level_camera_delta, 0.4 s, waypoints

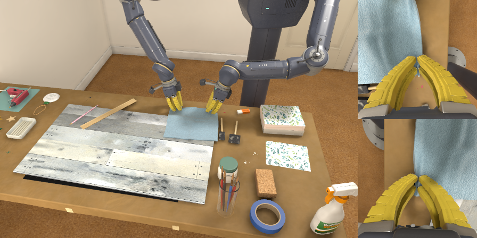R -16 858 1090, 26 97 -4, -13 -1 -99, 1. L 142 857 1068, -32 95 4, 14 0 99, 0. Camera 1607, -1 65 76, 100 1 0

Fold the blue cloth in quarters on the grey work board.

R499466490500499500499 L499466490500500500500
